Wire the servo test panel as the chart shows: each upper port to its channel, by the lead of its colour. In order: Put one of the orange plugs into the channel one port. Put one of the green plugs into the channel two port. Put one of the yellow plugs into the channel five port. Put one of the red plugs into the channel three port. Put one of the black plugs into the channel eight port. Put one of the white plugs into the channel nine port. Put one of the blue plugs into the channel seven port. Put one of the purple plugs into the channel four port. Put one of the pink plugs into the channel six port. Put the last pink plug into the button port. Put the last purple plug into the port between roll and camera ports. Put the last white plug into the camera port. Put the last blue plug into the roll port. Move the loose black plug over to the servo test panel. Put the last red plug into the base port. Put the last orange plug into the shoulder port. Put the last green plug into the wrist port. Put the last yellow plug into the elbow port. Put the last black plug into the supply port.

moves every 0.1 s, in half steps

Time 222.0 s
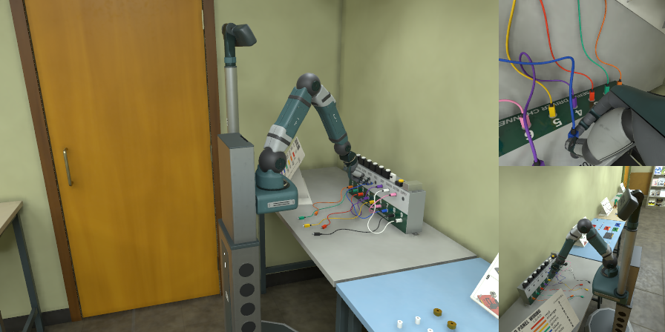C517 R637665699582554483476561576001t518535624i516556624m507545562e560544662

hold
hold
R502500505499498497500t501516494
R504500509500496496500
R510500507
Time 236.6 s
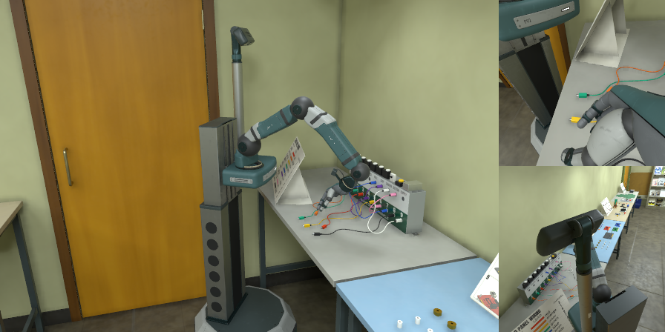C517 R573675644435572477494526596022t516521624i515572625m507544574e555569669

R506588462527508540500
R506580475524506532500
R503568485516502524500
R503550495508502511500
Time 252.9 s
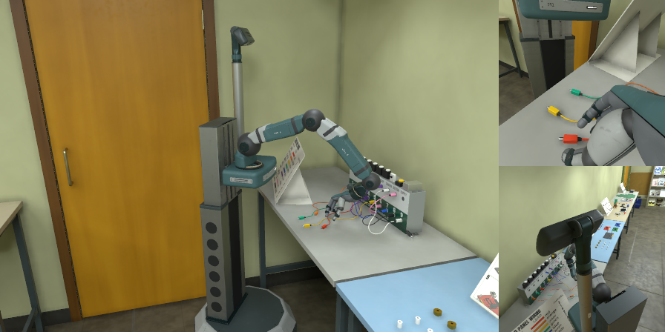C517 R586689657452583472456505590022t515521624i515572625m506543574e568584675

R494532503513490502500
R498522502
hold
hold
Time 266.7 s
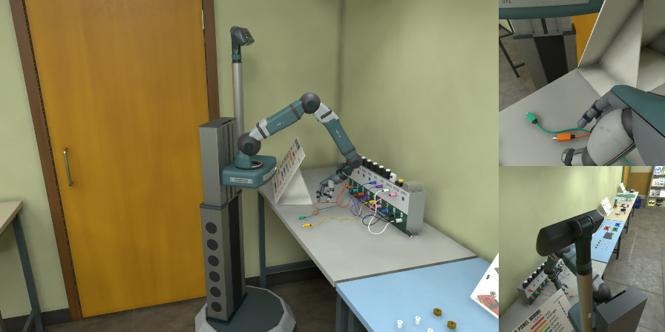C517 R584686699469579448433520571022t515521624i515573625m506544574e569570708

R482534479531474513500
R488534488517486507500
R495528495507494503500
R498516500
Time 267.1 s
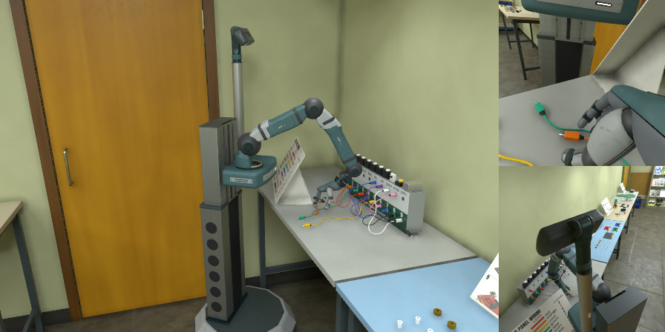C517 R582693696470585457423505564022t515521624i515573625m506544574e572576705

hold
hold
hold
R490506504t500505500i500495500
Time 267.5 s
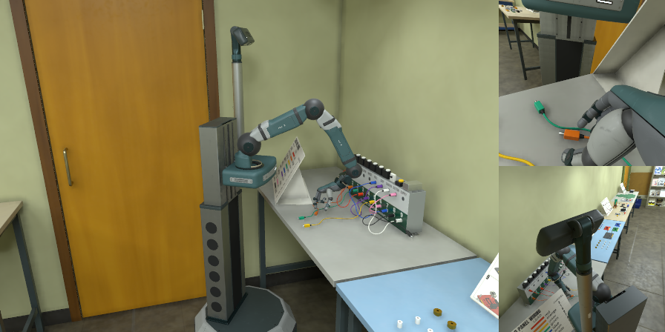C517 R582694696470585457423505564022t515521624i515573625m506544574e572576705

R481514507500498500500
R481520507i500495500
R487524504500498498500t500504500i500495500
R492520501t500503500i500495500
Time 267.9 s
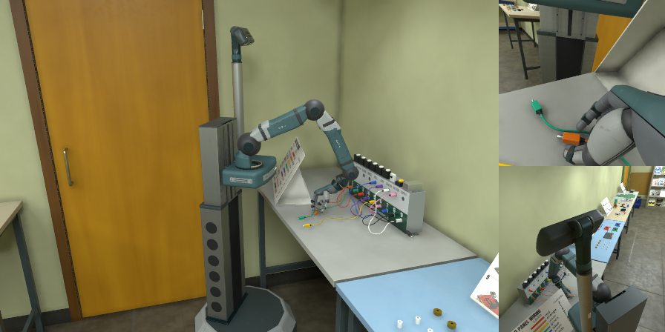C517 R578698697471585456422505563015t515526624i515567625m506544574e573577706

R496514499t500504500i500495500
R498508498t500504500i500497500
Rt501509498i501490497m500500499
R502504500500500500500t500503500i500495500m500500501
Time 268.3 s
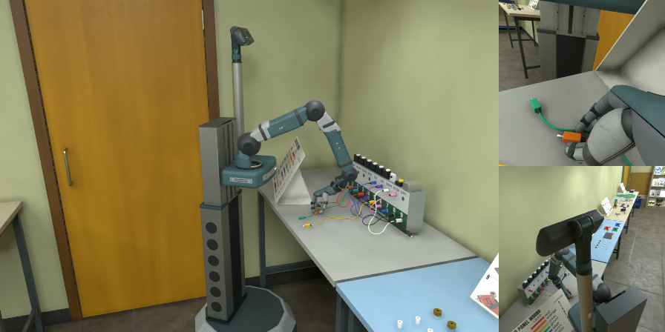C517 R577699697471585456422505563007t515531624i516563625m506544574e573578706

R502504500t500503500i499500500
Ri500501500m500500501
Rt502517494i503484494m500500498
Rt503531486i505471486m500500497
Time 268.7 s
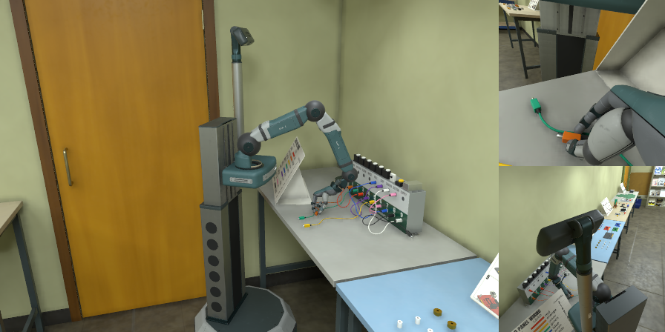C517 R578700697470585456422505562002t516535624i516559624m506544574e574579706

Rt504536481i507465480m500500497
Rm500500497
Rm500500497
Rm500500497
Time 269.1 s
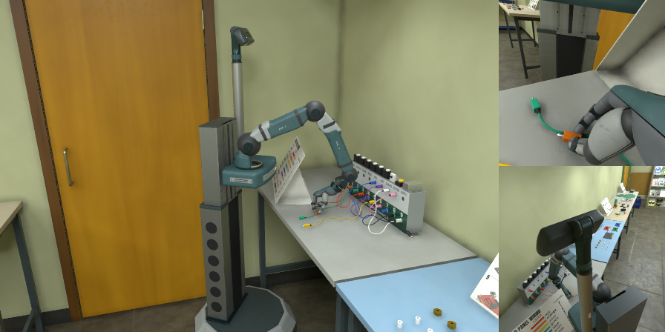C517 R578700697471585456422505563000t515537623i517557624m507544570e574579706

Rt505535481i507466480m500500497
Rm500500497
R500496500
R502488500i507465480m500500497
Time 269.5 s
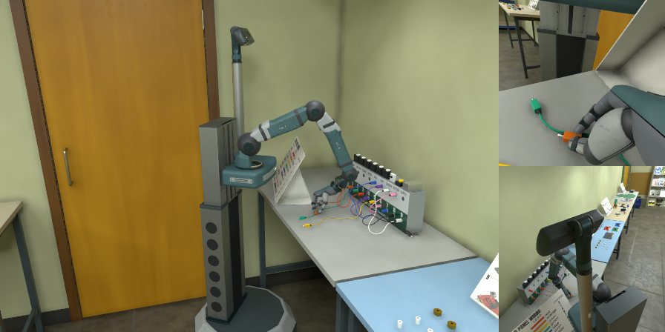C517 R578699697471585456422505562000t515537623i516557624m507544567e573578706

R505478503
R508470509496502499500
R515466516485510495500m500501498
R520466523472522489500
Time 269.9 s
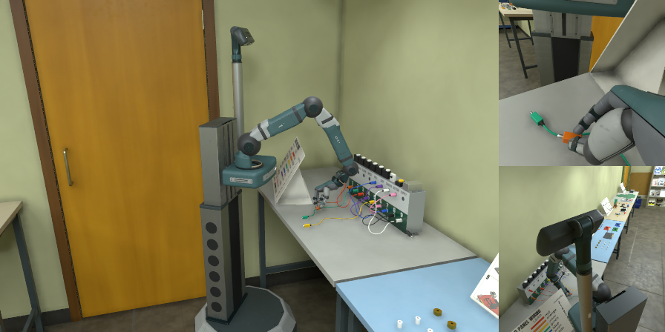C517 R580692700471582451426513566000t515537623i516557625m507545564e571574708

R525470526465532484500
R527476526460540483500
R528480523462544480500
R528484523464546480500
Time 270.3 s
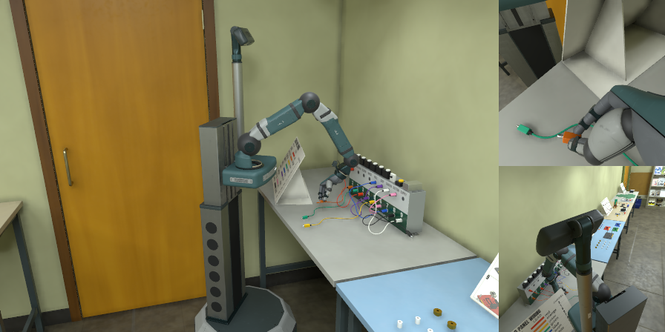C517 R586687705464570438452543576000t514537623i516557625m507545563e568570713

R526484520466548480500
R525486518468552479500
R523486516470552481500
R523486514472552481500
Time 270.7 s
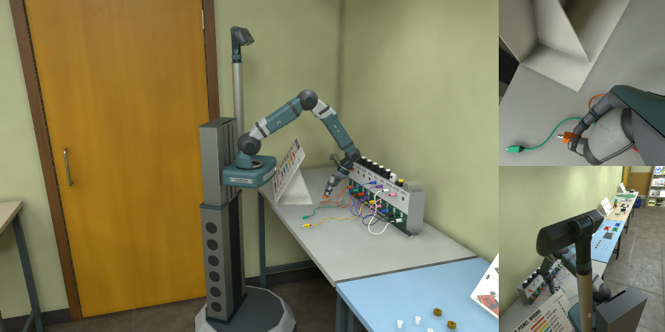C517 R591683710450561439490566575000t514537623i516557625m507545563e566567715

R523486514474554480500
R522488512476556480500
R522488510478556481500
R520486511480556481500
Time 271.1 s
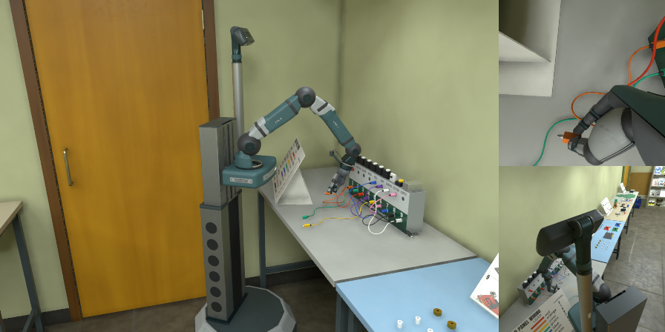C517 R595681714435560453529576558000t514537623i516557625m507545563e564563714

R518486511482556481500
R518486511485558482500
R518486509487558482500
R518486509489558482500
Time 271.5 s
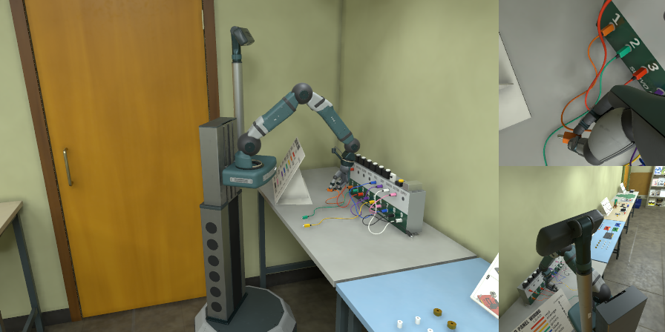C517 R599678717428565477559575529000t514537623i516557625m507545563e560559713

R516486509489560482500
R516486511491560483500
R516486511493560483500
R516484509495560483500
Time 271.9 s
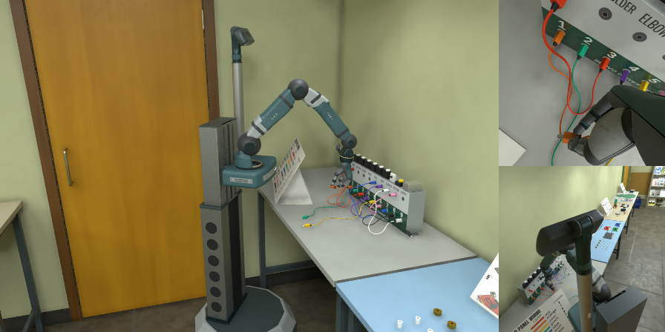C517 R603675720433574505573567493000t514537623i516557625m507545563e555554713

R514484510497560482500
R512484512499560482500
R514486512501560482500
R514486512503560483500
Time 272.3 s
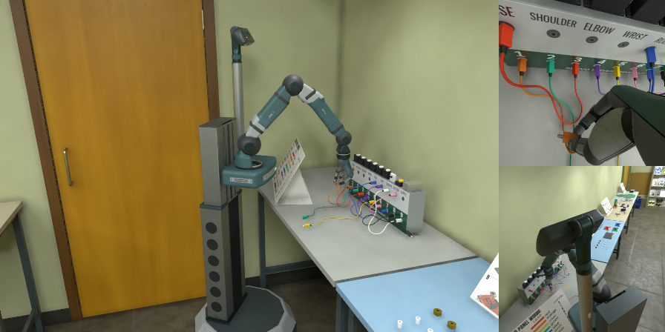C517 R607672724452582532571557459000t514537623i516557625m507545563e549549712

R515484514505560483500
R513484516507560483500
R513486516509558482500
R517486517511558484500
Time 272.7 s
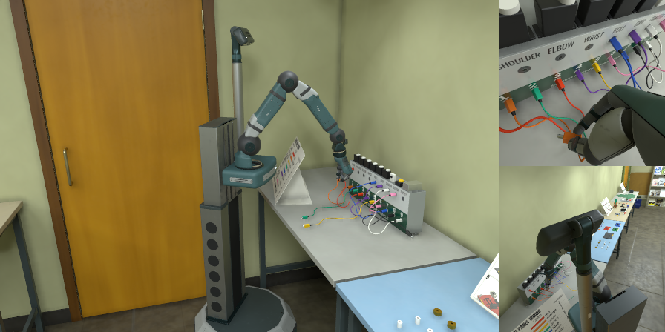C517 R611669728482584552553553434000t514537623i516557625m507545563e544545713

R519488517513560483500
R521490517517558483500
R526490520520558484500
R530490521522556484500
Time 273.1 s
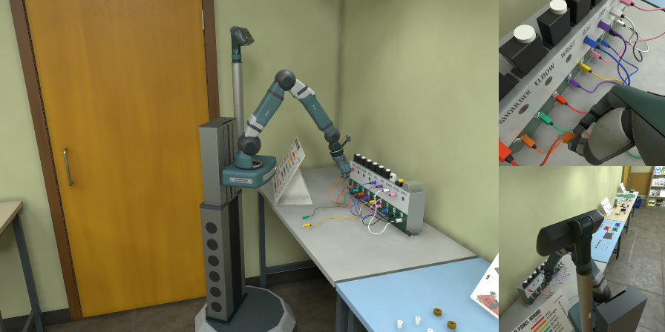C517 R618666733518576563527558423000t514537623i516557625m507545563e541543714

R534494518522550486500
R533498516518540489500
R531500513511524494500
R528502509506510497500
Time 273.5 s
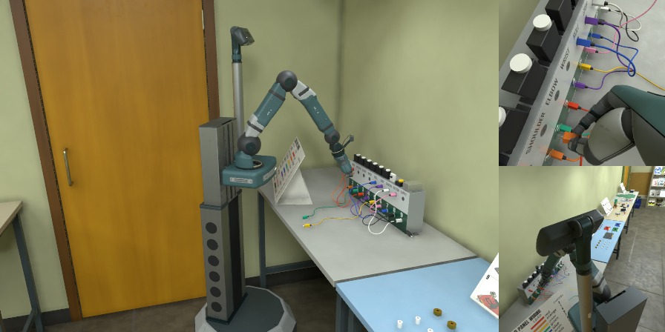C517 R626665736538567564512565425000t514537623i516557625m507545563e543545716

R519502505
hold
R502500500
hold
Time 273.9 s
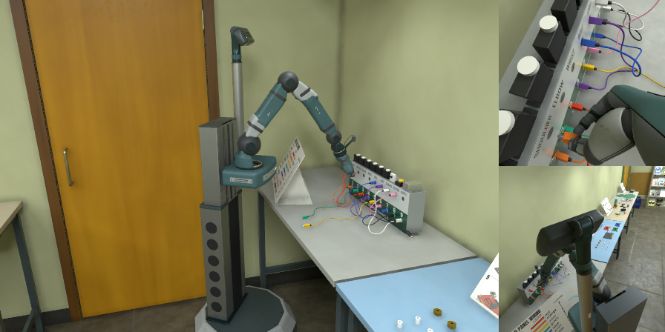C517 R628665737539566564512565425000t514537623i516557625m507545563e544546717

hold
R502496500502502498500
R506494499503504495500
R508496501503504495500
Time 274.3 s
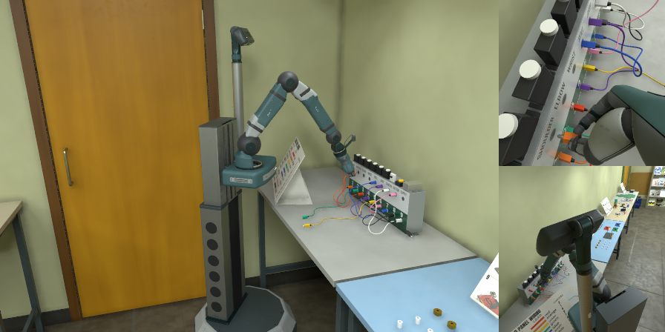C517 R629665737542565564512566426000t514537623i516557625m507545563e544546717

R511498502
R511498504
R509498506
R510496508
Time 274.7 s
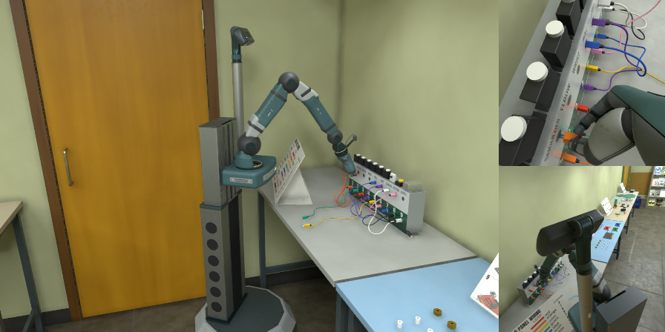C517 R631664738542564564512566426000t514537623i516557625m507545563e545546717

R512496510
R512498510
R514496512
R514496512
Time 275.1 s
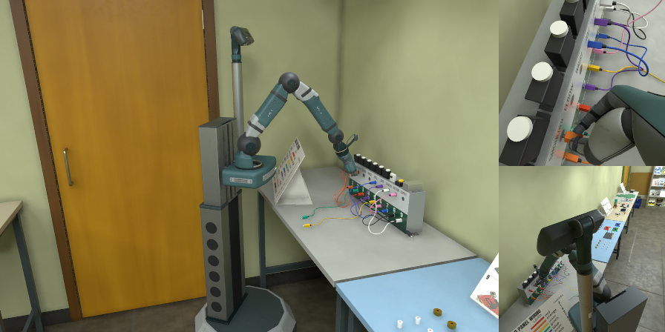C517 R632664738542564564511566426000t513538622i516558625m507545563e545547717

R512496512
R510496512t508533482i508464478m500500499
R512494512
R512496510
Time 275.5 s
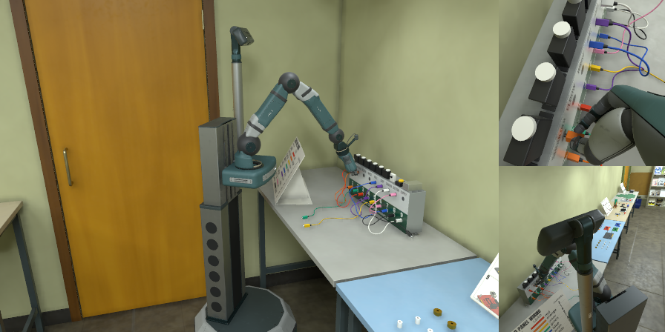C517 R632664738542564564511567426000t513539622i516558625m507545563e546547717

R514500508500500498500
R513502506
R513502506
R514500508
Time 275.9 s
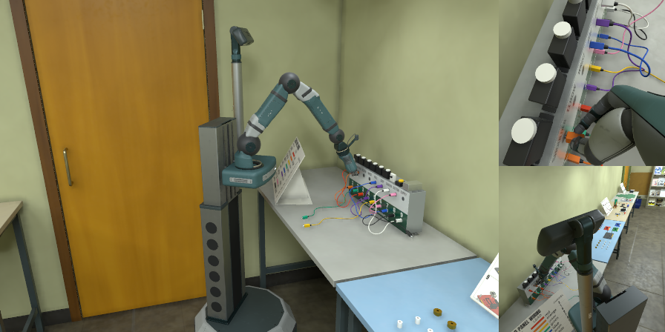C517 R633664738542564564511566426000t512539622i516558625m507545563e546547717

hold
R512498508t510533483i508463478
R512498508
hold
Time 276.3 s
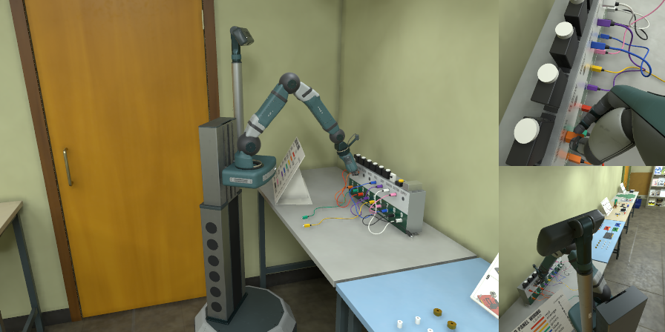C517 R633664738542564564511566426000t513538622i516558625m507545563e546547717

hold
R509500503t507526488i506471485
R506502501t502509497i502489496
R506502501t500499500i500501500
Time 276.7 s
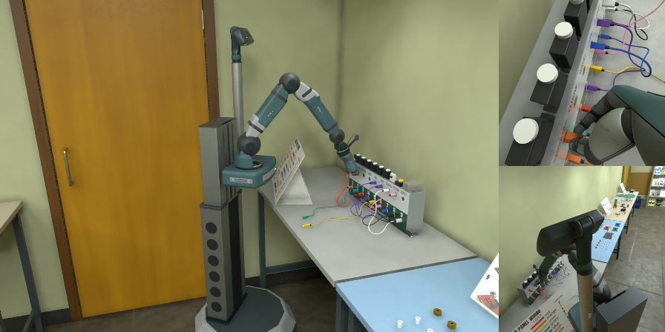C517 R633664738542564564511566426000t513537623i516558625m507545563e546547717

Rt500497500i500503500
Rt501496500i500505500
Rt502491501i499510500m500499505
R500500498t503490501i499507500m500499504
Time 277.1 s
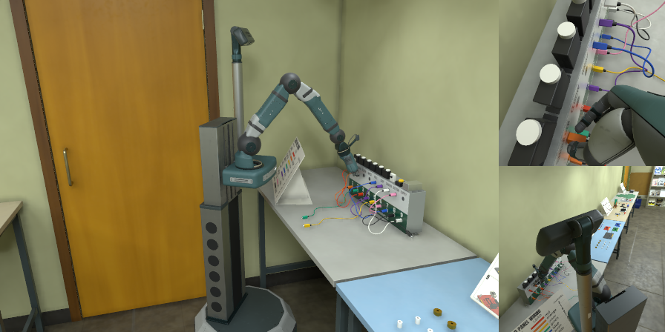C517 R634664739542564564512566426010t513530623i515565625m507544565e547548717

Rt502493501m500499508
R497498496500502500500t501492500i500505500m500500505
R483490487t500495500i500505500
R467482475498502502500m499500502
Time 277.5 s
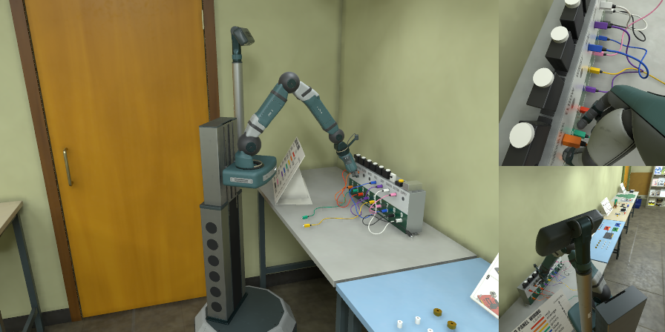C517 R631663736543564564511566426021t515522624i515572625m507544571e545546717

R457478465493490505500m499500502
R456482459484476511500m500499503
R456488457479460518500m500500502
R456492457478450522500m500500502
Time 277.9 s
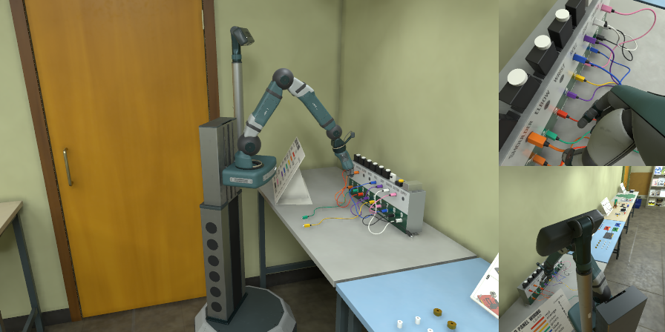C517 R621660728522575562522558422022t515521624i515573625m506543573e538542713

R461496462480446524500
R465502465484446525500
R468506467486444525500
R470508471490442524500
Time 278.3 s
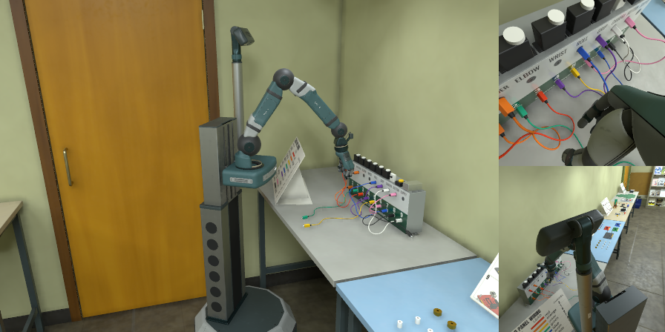C517 R612661720483583554544555429022t515521624i515573625m506543574e539542710

R473510472494444523500
R473510476496444525500
R473512476500442524500
R476512478504442522500
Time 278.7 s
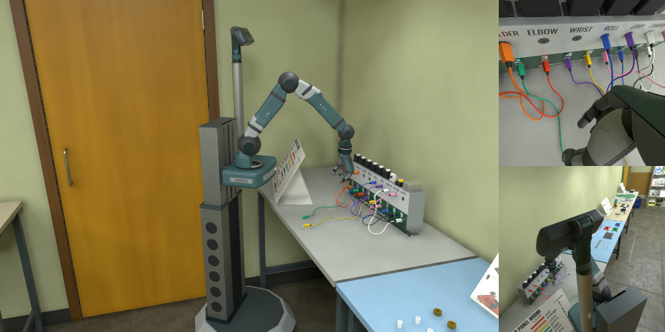C517 R604663714449577537560564451022t515521624i515573625m506543574e544545708

R476512480506442521500
R476514480508442523500
R476516480512444522500
R475516482514444522500
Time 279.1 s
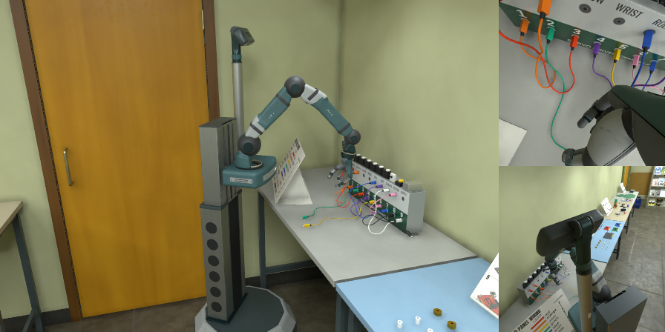C517 R598666708425565515563576483022t515521624i515573625m506543574e551550706

R475516482516444522500
R475516482518444521500
R475516482522446521500
R475516482524446520500
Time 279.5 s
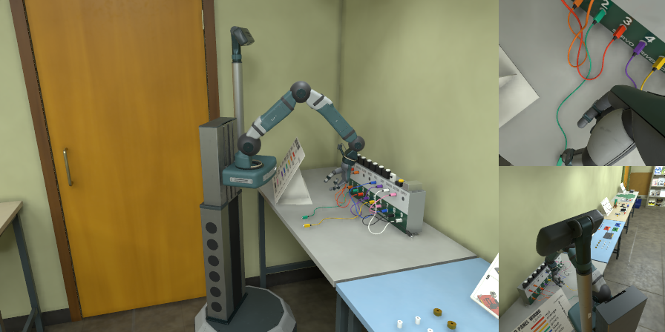C517 R592669704415552489549585519022t515521624i515573625m506543574e557556705

R473518482526448520500
R473518482528450519500
R471518483530450519500
R471518483532450521500
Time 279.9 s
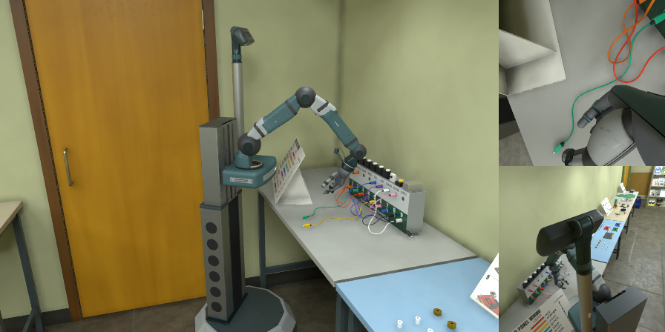C517 R586672699417544466523582552022t515521624i515573625m506543574e562562704

R470518481534452520500
R470520479538454520500
R468522477540458519500
R468522477542460517500
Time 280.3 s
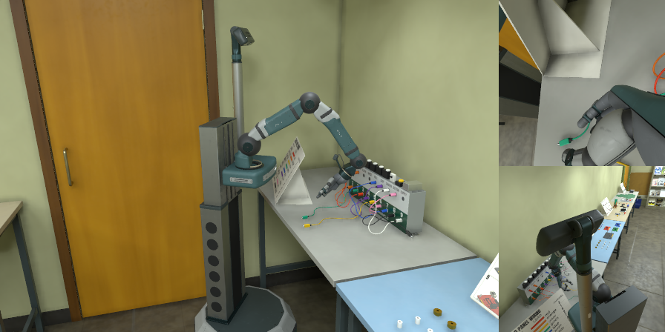C517 R579677693424545452490564576022t515521624i515573625m506543574e567568701

R468524477544462517500
R465528476547464516500
R463534472549468516500
R465538472549472516500
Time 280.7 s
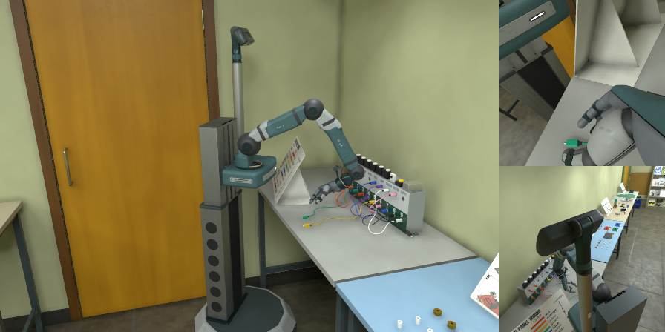C517 R571684687431554451462531587022t515521624i515573625m506543574e571575697

R469542475545478512500
R476544480538484508500
R486538488521492504500
R493530497506498501500
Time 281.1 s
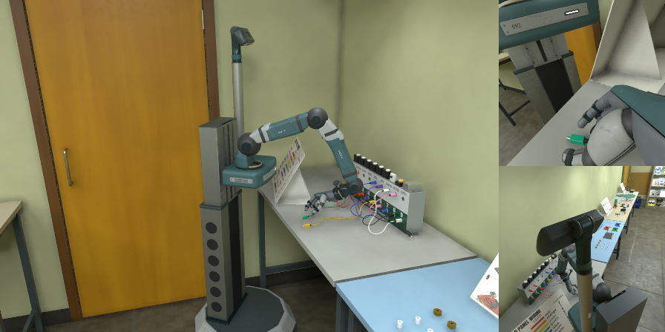C517 R567693684433561458452508588022t515521624i515573625m506543574e574584691

R498516500502500500500
hold
hold
R491508508498498500500t501504500i500496500
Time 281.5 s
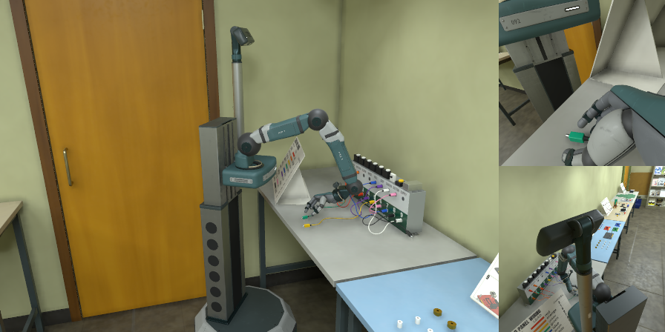C517 R567694684433561458452508587022t515521624i515573625m506543574e575586691

R484518515498498502500
R486524515498498502500i500496500
R490526510498498502500t500503500i500496500
R492522503t500503500i500496500
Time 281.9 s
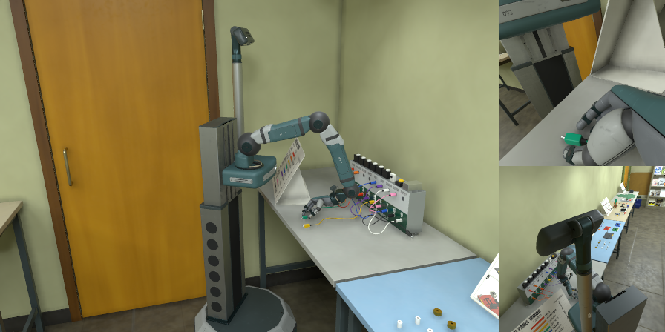C517 R564700686432559456450508586015t515526624i515568625m506543574e576589693

R498514500i500496500
R500508500t500503500i500495500
Rt500503500
Ri499496500
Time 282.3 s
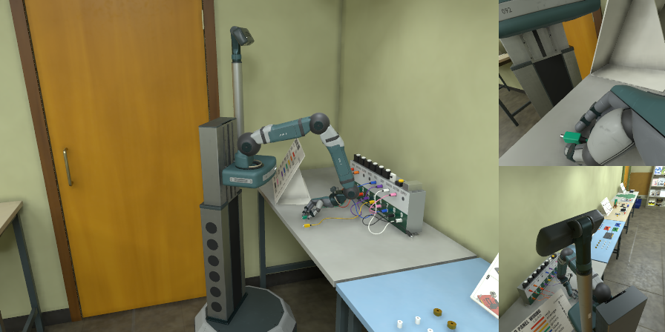C517 R564700686432559456450507586010t515529624i516565626m506544574e577591693

Rt500498501i500495500
Ri500495500
Rt500497500i500494499
Ri500494500
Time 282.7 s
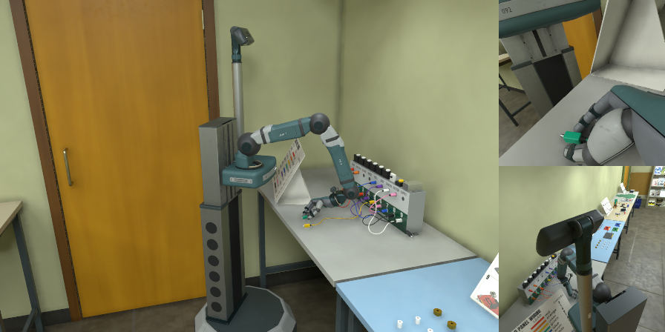C517 R564701686432559456450507586010t515527625i517560626m506544574e577591693

Ri499494500
Ri499495500
Ri500493499
Rt500505500i500493498
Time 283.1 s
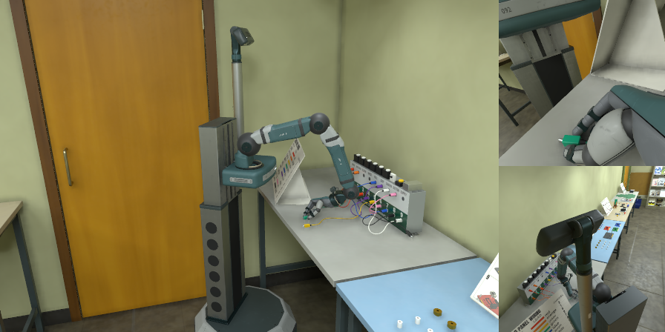C517 R564701686432559456450508586008t515526624i517554626m506544574e577591693

Rt502518496i503483493m500500498
Rt503532488i505472484m500500497
Rt504539481i507465476
Ri506466477m500500497
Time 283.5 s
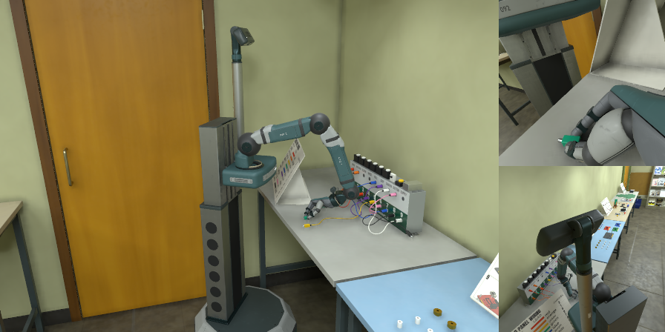C517 R564701686432559456450508586002t516531624i518550624m506544572e577591693

Rt504538482i507465477m500500497
Rm500500497
Rm500500497
hold
Rt502521493i504481490m500500499
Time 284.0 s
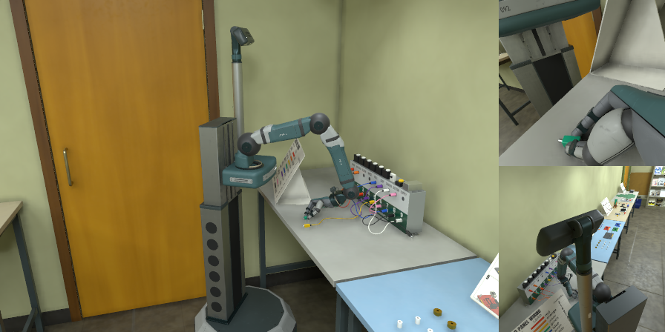C517 R564701687432559456450508586002t516530624i517550625m506544567e577591693

Rt500501500i500501500m500500502
Rt500498500i500502500m500500502
R500502498t500496500i500504500
Rt500492499i499515500m500500502
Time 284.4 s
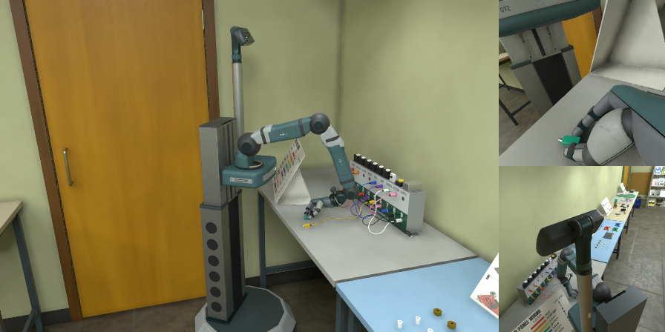C517 R564701686432559456450508586007t516527624i517552624m506544569e577591693

Rt500492500i498518500m500500502
Ri498520500m500500502
Rt500502501i498517501m500500502
R504500497496504499500t499505500i497515501m500500502
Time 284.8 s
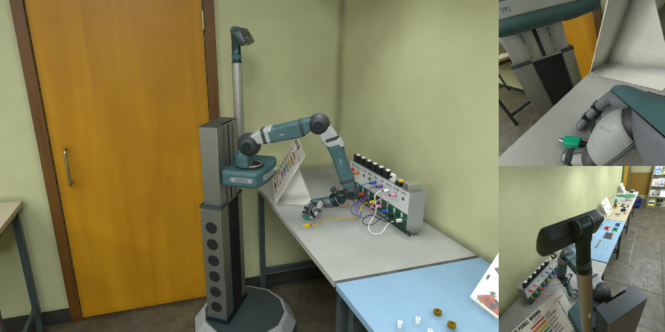C517 R564701686432559456451508587019t515521625i516567623m506544572e577591693

R513498492490508500500t500506500i497512502m500500502
R515498491488510500500m500500502
Ri497505501
Ri497501501
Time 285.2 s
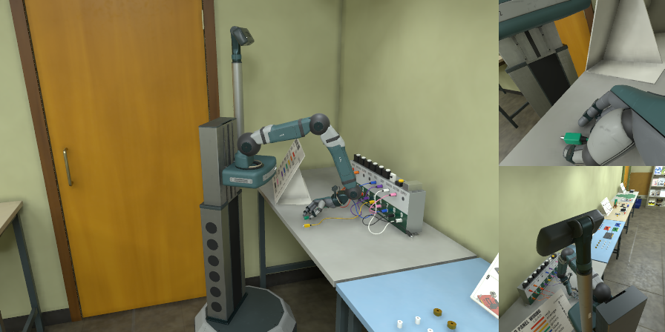C517 R566700685430556456455513588019t515526624i515576625m506544574e577591692

Ri498499501
Ri498497501
Ri498496500
Ri498497500
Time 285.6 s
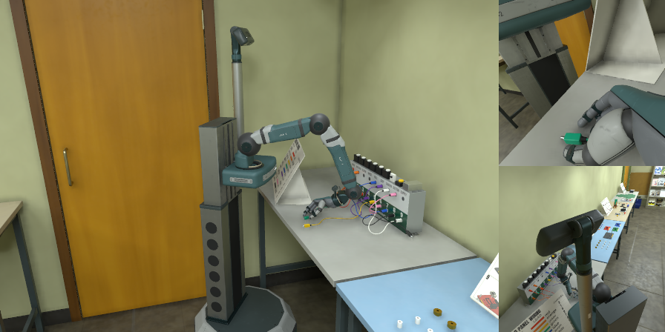C517 R566699685430556456455513588018t515526624i515575626m506544574e577591692

R500506500503496493500t500504500i500491499
R496508501507492484500
R496508501507492484500t500503500i500491499
R500506500503496491500t499500500i499498500
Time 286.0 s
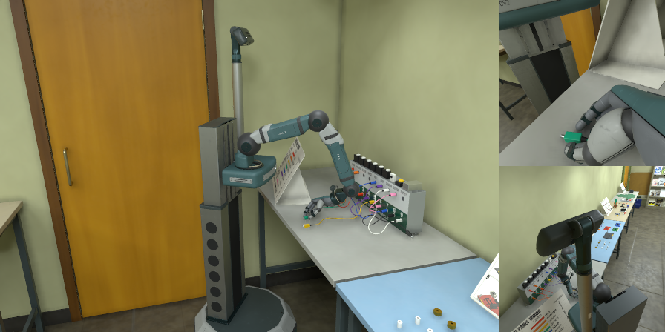C517 R565700685436563456452512587011t515530624i516567625m506544574e576588692

Rt501510497i501489497m500500499
Rt502523492i502476492m500500497
R500506502t504533485i505467485
Rt503524490i504478490m500500497
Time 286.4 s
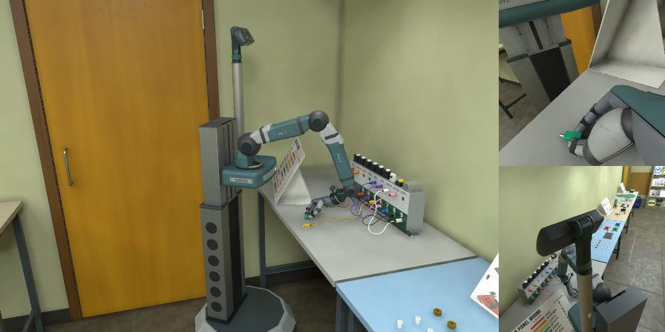C517 R565701685436563456452512587000t516537622i516558623m506544571e575587692

R500506502t503525489i504478490m500500497
Rt503523490i504480491m500500497
R500506500500500498500t503530485i505475487m500500497
Rt504532483i505473485m500500497
